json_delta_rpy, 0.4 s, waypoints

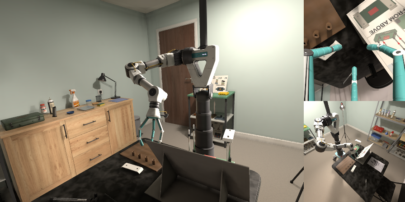R 594 -64 888, 41 10 -91, 77 49 40, 76, tips 0 -44 199, 38 22 200, -39 22 199. Camera 1170 476 1307, -74 -64 -22, -64 76 -8

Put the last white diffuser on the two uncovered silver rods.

{"arm": {"position": {"x": 58.8, "y": -122.7, "z": -114.6}, "rotation": {"roll": -5.9, "pitch": 24.0, "yaw": -21.8}, "grip": 0.44, "thumb": {"thumb_x": 0.0, "thumb_y": -0.2, "thumb_z": 0.0}, "index": {"index_x": 0.3, "index_y": 0.2, "index_z": 0.0}, "middle": {"middle_x": -0.3, "middle_y": 0.1, "middle_z": 0.0}}}
